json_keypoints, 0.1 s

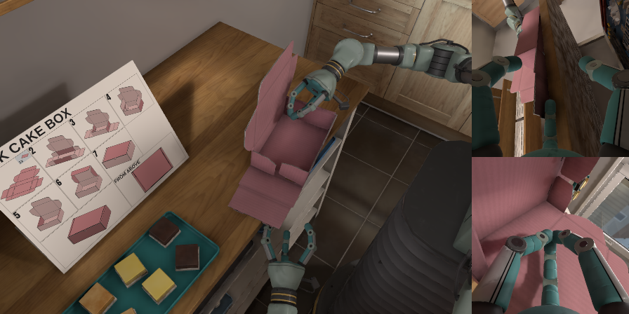R 556 -54 949, 14 91 -40, 5 40 92, 0, tips 0 -3 146, 3 6 147, -7 4 146. L 404 189 822, 48 -86 17, 8 -15 -98, 84, tips 0 50 147, 43 -25 147, -43 -25 147. Base. Camera 246 633 1686, 37 -50 -78, -80 -61 1
{"right": {"points": [539.9, -163.0, 996.8, 555.9, -58.3, 939.5, 557.0, -50.3, 957.8], "thumb": [0.0, -3.4, 146.4], "index": [2.8, 6.0, 147.0], "middle": [-7.3, 3.9, 146.4]}, "left": {"points": [346.0, 292.2, 800.8, 408.3, 181.3, 770.3, 399.5, 197.0, 872.8], "thumb": [0.0, 50.2, 147.0], "index": [43.3, -24.7, 146.6], "middle": [-43.4, -25.2, 146.7]}, "base": [0.0, 0.0, 0.000]}

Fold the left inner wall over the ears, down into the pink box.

{"right": {"points": [540.3, -164.5, 985.7, 554.9, -64.1, 916.3, 557.8, -44.5, 965.9], "thumb": [0.0, 19.8, 129.9], "index": [-25.2, -14.9, 120.1], "middle": [21.7, -12.3, 121.8]}, "left": {"points": [350.5, 297.3, 823.5, 406.7, 183.9, 790.6, 399.2, 198.1, 893.5], "thumb": [0.0, 50.3, 147.0], "index": [43.9, -25.0, 146.1], "middle": [-43.1, -25.2, 146.7]}, "base": [0.2, 0.0, 0.000]}
